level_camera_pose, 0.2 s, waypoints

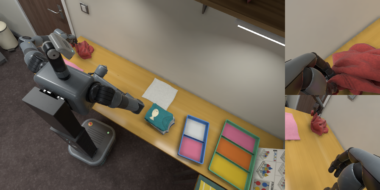R -211 1111 812, 0 100 0, -10 0 99, 34, tips 17 22 124, 26 72 124, 6 72 124, -15 72 121. L -550 1219 1247, 0 100 1, -46 1 -89, 0, tips 16 -43 121, 25 -59 124, 6 -59 123, -13 -55 121. Base. Camera 2115, 10 86 50, 99 -11 0
R447778453500600500490500599034t500500500i500500500m500500500r500500500 L363805562500600501454501411000t500500500i500500500m500500500r500500500 B500500500

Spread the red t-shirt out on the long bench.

Rr500501500 L365798560500600500454500411000t506471484i498519492m500509496
